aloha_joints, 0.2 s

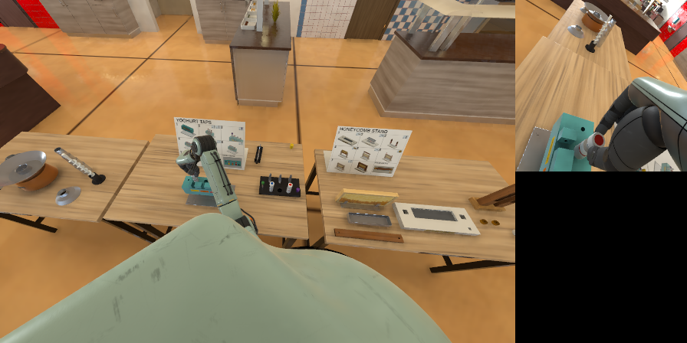R joints -79 28 90 23 -89 -34, 105 631 206, -1 0 -100, -49 87 0, 8, tips 19 37 148, 21 75 149, 8 54 75, -14 51 67. Torso joints 733. Base. Head 53 55. Camera 73 58 902, 34 46 -82, 80 -60 0
[-1.380, 0.488, 1.579, 0.403, -1.546, -0.598, 0.07, 0.019, 0.037, 0.148, 0.021, 0.075, 0.149, 0.008, 0.054, 0.075, -0.014, 0.051, 0.067, 0.733, 0.000, 0.000, 0.000, 0.926, 0.960]

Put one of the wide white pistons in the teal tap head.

[-1.380, 0.468, 1.543, 0.404, -1.492, -0.621, 0.00, 0.022, 0.051, 0.144, 0.023, 0.062, 0.145, 0.008, 0.054, 0.075, -0.014, 0.051, 0.067, 0.733, 0.000, 0.000, 0.000, 0.924, 0.960]
